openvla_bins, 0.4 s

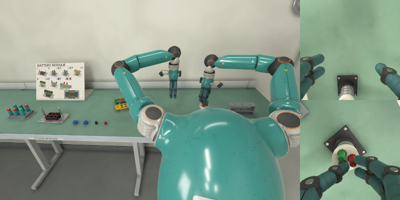R 330 -1 973, 2 87 49, -65 38 -66, 7, tips 0 -10 145, 12 15 146, -12 15 146. L 141 -51 985, 5 86 51, 15 -52 84, 85, tips 0 52 146, 12 -50 146, -12 -50 146. Camera 645, -5 -86 -51

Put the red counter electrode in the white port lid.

128 125 126 128 128 128 14 128 128 128 128 128 128 128 128 128 128 128 128 128 128 128 173 128 128 128 128 128 128 128 128 128
